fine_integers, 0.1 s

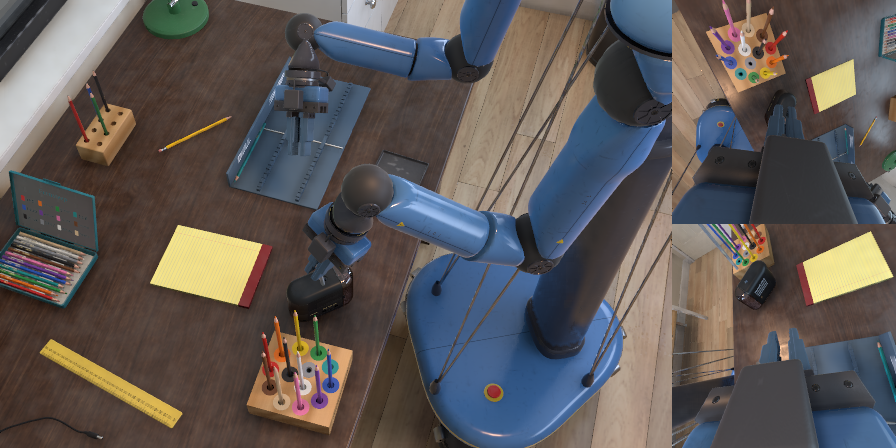R 482 -162 180, 19 70 -69, 86 -46 -23, 16. L 498 163 254, 36 -6 -93, 53 -81 25, 6. Base. Camera 564 850 1357, -8 -57 -82, -98 18 -2
48246,-16173,18024,-21662,-11536,-7269,1631,49752,16253,25438,27979,8798,4884,582,0,0,0

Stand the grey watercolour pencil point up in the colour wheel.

48269,-16168,18011,-21670,-11536,-7265,1631,48869,20792,23731,29244,10673,6678,0,13,18,1
